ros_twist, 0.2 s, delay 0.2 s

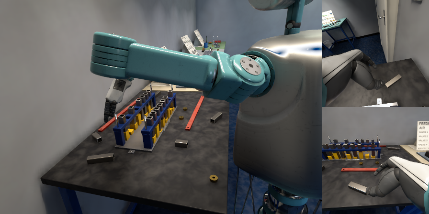R 426 -142 106, -19 62 -76, 96 28 -1, 28, tips 15 17 124, 15 76 125, 6 43 74. L 428 468 206, 38 26 -89, 80 -57 17, 28, tips 15 -17 124, 15 -76 125, 6 -44 74. Base. Camera -242 666 502, 78 -49 -39, -56 -82 -8

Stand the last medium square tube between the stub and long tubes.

right_twist: {linear: {x: 0.000, y: 0.001, z: -0.054}, angular: {x: 0.00, y: 0.00, z: 0.00}}
right_gripper: {position: 0.028}
right_thumb: {thumb_x: 0.000, thumb_y: 0.000, thumb_z: 0.000}
right_index: {index_x: 0.000, index_y: 0.000, index_z: 0.000}
right_middle: {middle_x: 0.000, middle_y: 0.000, middle_z: 0.000}
left_twist: {linear: {x: 0.000, y: 0.000, z: 0.000}, angular: {x: 0.00, y: 0.00, z: 0.00}}
left_gripper: {position: 0.028}
left_thumb: {thumb_x: 0.000, thumb_y: 0.000, thumb_z: 0.000}
left_index: {index_x: 0.000, index_y: 0.000, index_z: 0.000}
left_middle: {middle_x: 0.000, middle_y: 0.000, middle_z: 0.000}
cmd_vel: {linear: {x: 0.000, y: 0.000}, angular: {z: 0.00}}
